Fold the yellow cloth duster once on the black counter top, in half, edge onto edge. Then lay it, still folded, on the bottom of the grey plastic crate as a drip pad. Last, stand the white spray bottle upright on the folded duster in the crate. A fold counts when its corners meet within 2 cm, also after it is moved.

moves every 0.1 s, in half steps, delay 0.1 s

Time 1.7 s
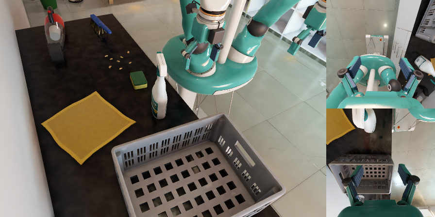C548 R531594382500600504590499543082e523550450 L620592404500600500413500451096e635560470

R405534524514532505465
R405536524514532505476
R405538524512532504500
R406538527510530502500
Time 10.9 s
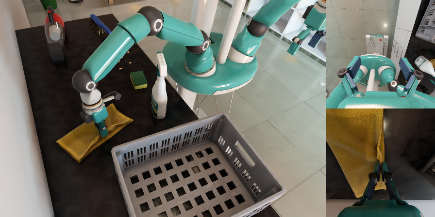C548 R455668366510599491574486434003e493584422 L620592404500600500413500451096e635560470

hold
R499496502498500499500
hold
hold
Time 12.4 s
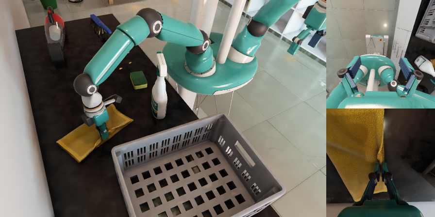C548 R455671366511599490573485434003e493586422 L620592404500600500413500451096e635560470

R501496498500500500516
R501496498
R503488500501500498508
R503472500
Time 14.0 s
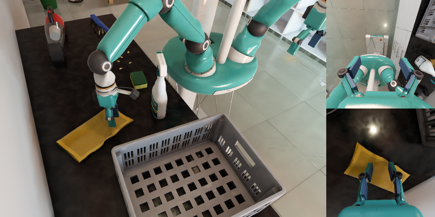C548 R465656375509599487488488401040e502568433 L620592404500600500413500451096e635560470

R503490519502524497500
R501494508501510498500
hold
hold
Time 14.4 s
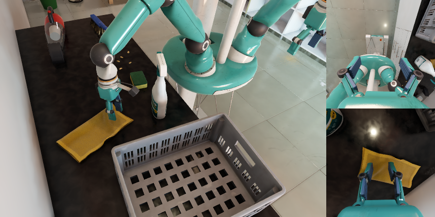C548 R465653380509599488468491406040e504565436 L620592404500600500413500451096e635560470

R499506509502506501500
R498512520505514503500
R495520531508520503500
R494524537509526504500
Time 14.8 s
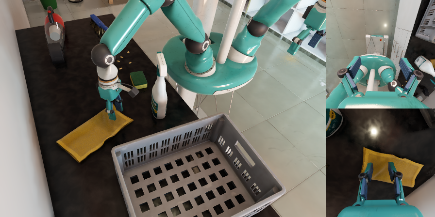C548 R465655382507599489463493407040e504565436 L620592404500600500413500451096e635560470

R495530543509530504500
R495530543509530504500
R495526538511528505500
R497526529509524504500
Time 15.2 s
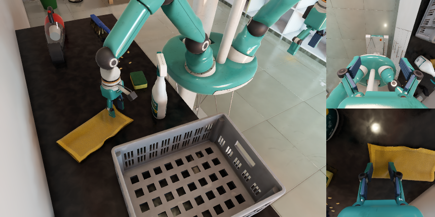C548 R464661390503600495445497416040e504564437 L620592404500600500413500451096e635560470

R497528522506516502500
R499530516503508502500
R500532510502504501500
R499530504
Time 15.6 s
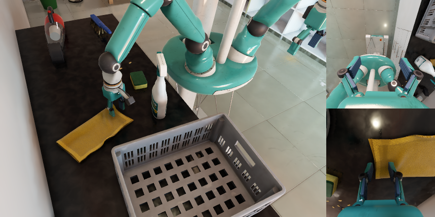C548 R463668395500600500435500424040e502565437 L620592404500600500413500451096e635560470

R499518502
R500506500
hold
hold
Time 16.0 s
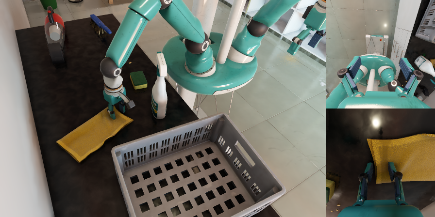C548 R463672396500600500434500425040e501567435 L620592404500600500413500451096e635560470

hold
R500502500
R500506500
R500508500
R500506500500500500460
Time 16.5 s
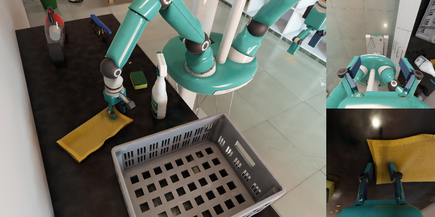C548 R463673396500600500434500425040e501567435 L620592404500600500413500451096e635560470

hold
hold
R502504504
hold
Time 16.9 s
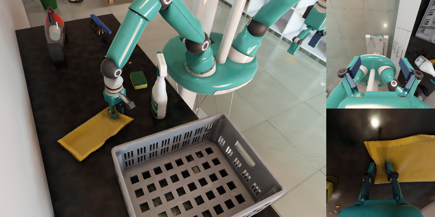C548 R463673395499600499434499425021e501567435 L620592404500600500413500451096e635560470

hold
hold
hold
hold
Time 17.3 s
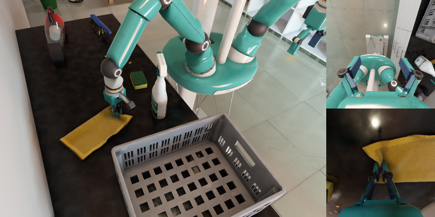C548 R463673395499600499434499425005e501567435 L620592404500600500413500451096e635560470

hold
R497478498502500501500
R493458493500500503500
R491442489499500504500
R489434488500502507500
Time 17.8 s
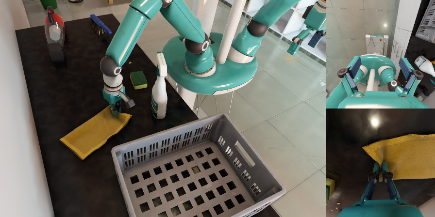C548 R462669395498600499434498425005e502566436 L620592404500600500413500451096e635560470

R485424482498502510500
R484418477494502513500
R482410473492502514500
R483402471490504515500
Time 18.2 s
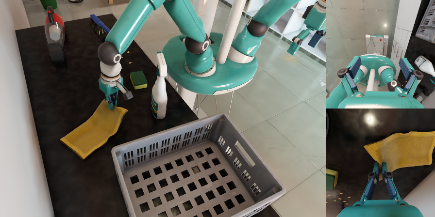C548 R460654391491600497434492425005e507561440 L620592404500600500413500451096e635560470

R489398468487504515500
R492394465484504516500
R499392463484504516500
R506392463482504515500
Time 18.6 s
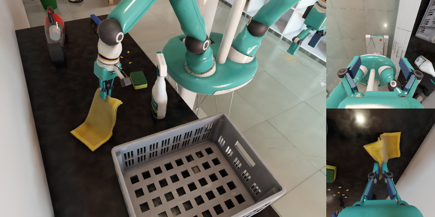C548 R457633384480597489434478428005e513556444 L620592404500600500413500451096e635560470

R515394461482502512500
R522396462479502510500
R529396459477502508500
R534398458478500507500
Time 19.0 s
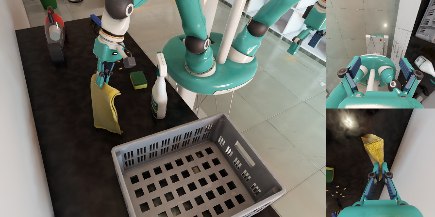C548 R460610376472593477435463434005e517553449 L620592404500600500413500451096e635560470

R540400457477498506500
R542404454475498504500
R546406452476498503500
R549412447476496503500
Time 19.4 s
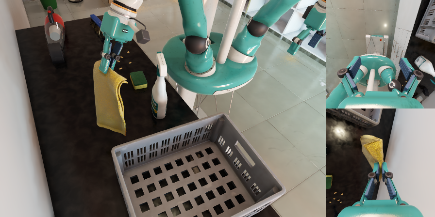C548 R468591368468587463436452440005e520551452 L620592404500600500413500451096e635560470

R554420440474496502500
R559428436476496500500
R566444429478496497500
R568464423482498495500
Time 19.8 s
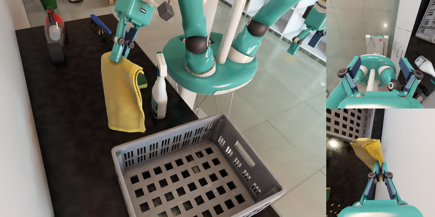C548 R481572354469579447438441448005e520552449 L620592404500600500413500451096e635560470

R564490423487500494500
R556512430493504493500
R543520445496506492500
R530518460497504493500
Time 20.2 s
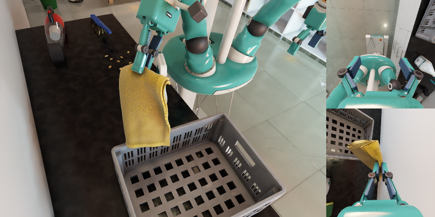C548 R495569339472575440435440454005e522555438 L620592404500600500413500451096e635560470

R515508479498502496500
R503502495
hold
hold
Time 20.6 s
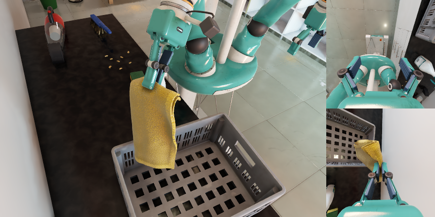C548 R499572333473576440432441456005e524557433 L620592404500600500413500451096e635560470

hold
hold
hold
hold
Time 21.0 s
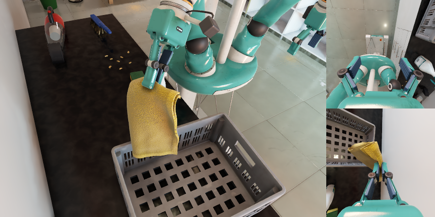C548 R499572333473576440432441456005e524557433 L620592404500600500413500451096e635560470

hold
hold
hold
hold
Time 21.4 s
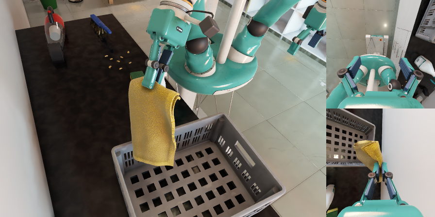C548 R499572333473576440432441456005e524557433 L620592404500600500413500451096e635560470

hold
hold
hold
hold
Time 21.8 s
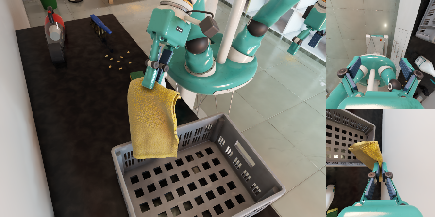C548 R499572333473576440432441456005e524557433 L620592404500600500413500451096e635560470

hold
hold
hold
hold
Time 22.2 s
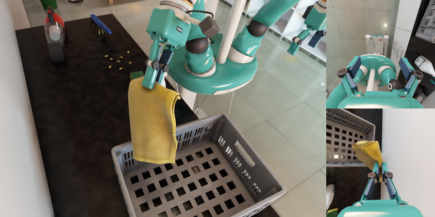C548 R499572333473576440432441456005e524557433 L620592404500600500413500451096e635560470

hold
hold
hold
hold
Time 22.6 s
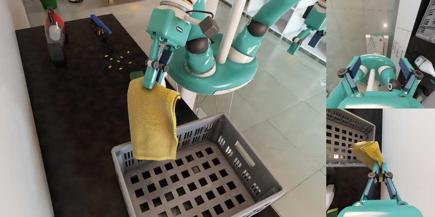C548 R499572333473576440432441456005e524557433 L620592404500600500413500451096e635560470

hold
hold
hold
hold
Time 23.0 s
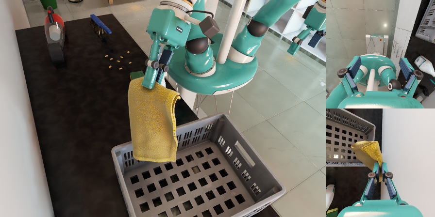C548 R499572333473576440432441456005e524557433 L620592404500600500413500451096e635560470

hold
hold
hold
hold
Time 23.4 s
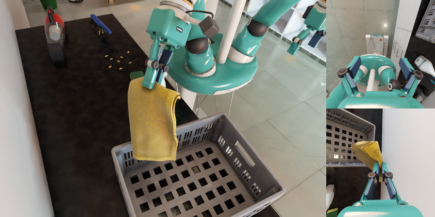C548 R499572333473576440432441456005e524557433 L620592404500600500413500451096e635560470

hold
R500516486500504497500
R503538471501508496500
R504558456502510494500
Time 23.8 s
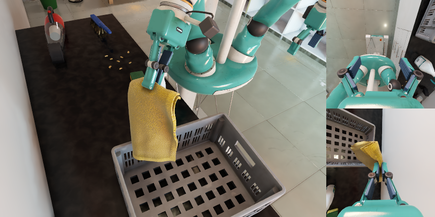C548 R499573332474576441431442456005e524557432 L620592404500600500413500451096e635560470

R504568449503510492500
R502574452503512492500
R500574458503512492500
R497572466505512493500
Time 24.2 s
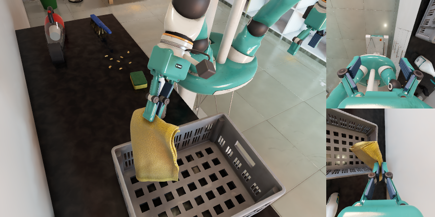C548 R500588322473579445426446460005e525563423 L620592404500600500413500451096e635560470

R495570469505514493500
R494572474505514493500
R499572480507514493500
R514566490510512490500
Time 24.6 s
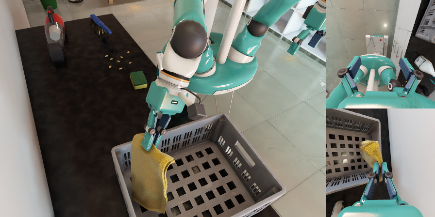C548 R500604315472582451420452465005e525570414 L620592404500600500413500451096e635560470

R530556499512510486500
R546540510513506485500
R557528520516504484500
R562524526516502484500
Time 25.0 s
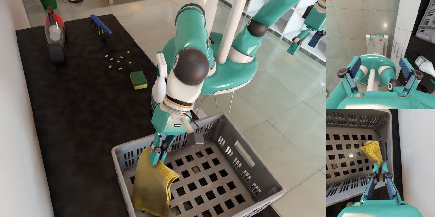C548 R505617314476588460414461467005e526574409 L620592404500600500413500451096e635560470

R565528526516502484500
R562534524518500485500
R559538524518500485500
R559544524518500485500
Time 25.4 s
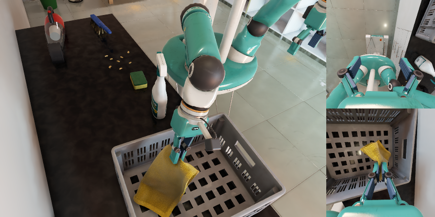C548 R519623320485595471410475464005e529574408 L620592404500600500413500451096e635560470

R559548524519500487500
R556552525519498487500
R553554522519498487500
R551554521518498488500
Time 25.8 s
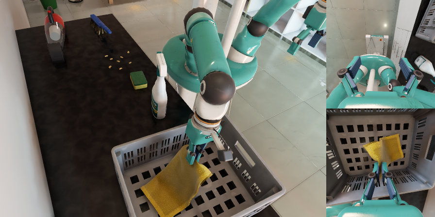C548 R530633324493598483409486462005e532576406 L620592404500600500413500451096e635560470

R551552521517498490500
R548550522517500490500
R547550520515500489500
R543548518514498490500
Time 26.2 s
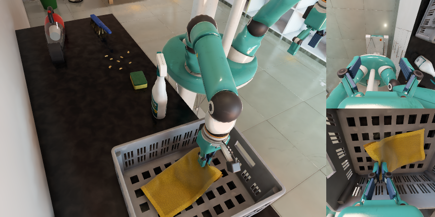C548 R541645329500600495409498460004e535580402 L620592404500600500413500451096e635560470

R542546520513498492500
R541542519511498491500
R539540518511498491500
R536534515510498492500 L499498502
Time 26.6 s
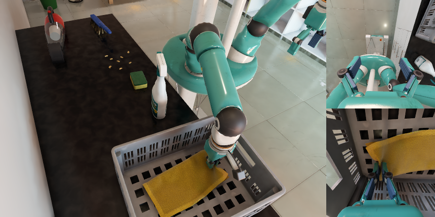C548 R551657333507600507409509459004e537584399 L620592404500600500413500451096e635560470

R531530515507500493500
R519516508505500493500
R505504503502500497500
hold
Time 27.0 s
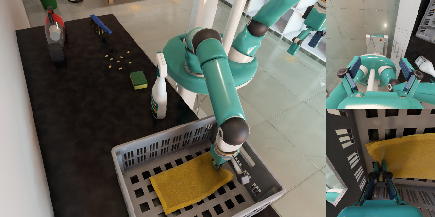C548 R558663336511599513410516459004e539587397 L620592404500600500413500451096e635560470

hold
R499496502
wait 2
R500494503
hold
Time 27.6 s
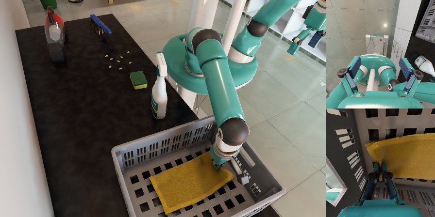C548 R558663336511599513410516459004e539587397 L620592404500600500413500451096e635560470

hold
hold
R499494502500498500529
R499488502500498500538
R499480502
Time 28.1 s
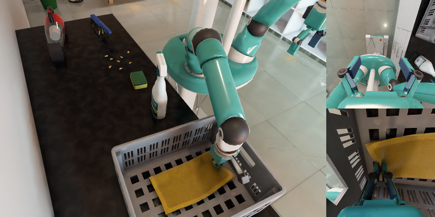C548 R558663336511599513410515459004e539587397 L620592404500600500413500451096e635560470

R497470500498500499538
R492450497494502498500
R486426495491502499524
R482408495486502500500
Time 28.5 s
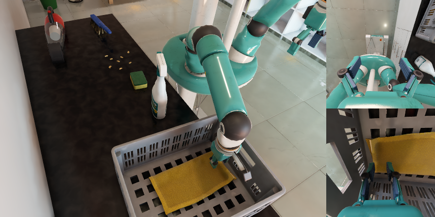C548 R557656336511599511410515459037e539584399 L620592404500600500413500451096e635560470

R480400493483502500509
R479396492483502500500
R480400493483502500510
R483420496486502500500
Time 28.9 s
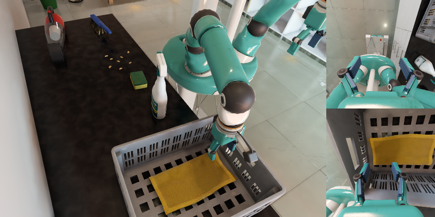C548 R553636334512599499410510459058e536575406 L620592404500600500413500451096e635560470

R490444498488502499500
R494470498
hold
hold
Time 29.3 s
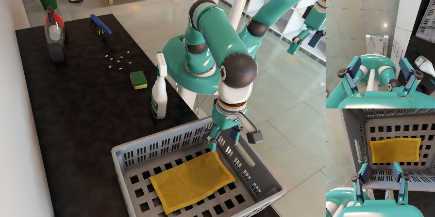C548 R550624333512599491409507459063e535571410 L620592404500600500413500451096e635560470

hold
hold
hold
R485488519499498494503
R466478538498496489506
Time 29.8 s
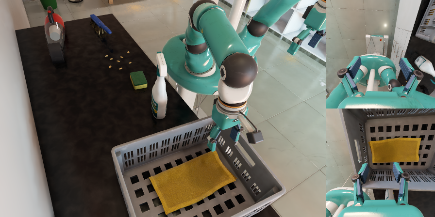C548 R550624333512599491409507459063e535571410 L620592404500600500413500451096e635560470

R447468558499494484500
R438462571498494482508
R433460578497494481500
R434462581494494481500
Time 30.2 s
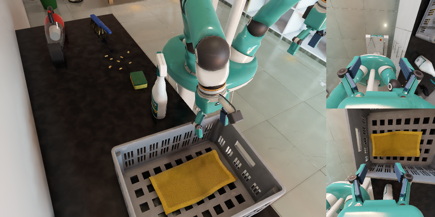C548 R540618344523597490412516455071e526563421 L620592404500600500413500451096e635560470

R434462583491496481500
R436464585490500483500
R439466587490502486500
R441468588489502488500
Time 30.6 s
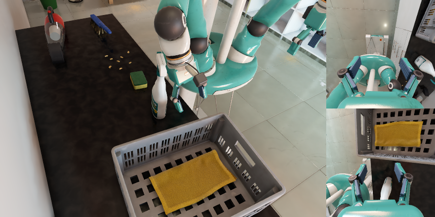C548 R526611361536592484416525452071e520555440 L620592404500600500413500451096e635560470

R444470590485506490500
R449474594483510493500
R453478599482512497500
R455480600482514502500
